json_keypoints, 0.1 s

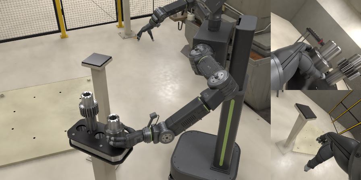R 520 -198 143, 0 0 -100, 97 26 0, 81, tips 13 -10 103, 18 89 104, 3 90 105, -11 90 102, -24 88 86. L 290 726 169, 100 -9 0, -9 -100 -1, 72, tips 9 5 103, 17 -80 105, 2 -79 106, -16 -64 106, -31 -63 94. Camera -143 1445 930, 35 -75 -56, -92 -39 -4
{"right": {"points": [519.6, -198.1, 263.5, 471.1, -211.2, 143.4, 568.3, -185.4, 143.5], "thumb": [12.5, -10.4, 103.3], "index": [17.7, 89.0, 104.3], "middle": [3.3, 89.6, 105.3], "ring": [-10.5, 89.9, 102.2], "little": [-23.7, 87.8, 85.8]}, "left": {"points": [170.0, 736.1, 169.6, 285.7, 680.1, 169.0, 293.5, 771.5, 169.6], "thumb": [8.6, 4.5, 103.3], "index": [16.6, -80.1, 105.4], "middle": [2.2, -79.4, 105.9], "ring": [-15.9, -63.8, 106.2], "little": [-31.0, -62.9, 94.4]}}

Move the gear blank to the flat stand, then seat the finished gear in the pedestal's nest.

{"right": {"points": [518.9, -199.8, 263.3, 470.5, -212.6, 143.2, 567.8, -186.9, 143.4]}, "left": {"points": [169.4, 734.7, 175.4, 285.6, 685.9, 175.7, 292.3, 762.9, 175.5], "thumb": [13.1, -9.5, 102.7], "index": [17.3, -72.3, 106.4], "middle": [3.6, -68.3, 105.0], "ring": [-13.8, -55.1, 104.9], "little": [-28.4, -58.4, 94.6]}}
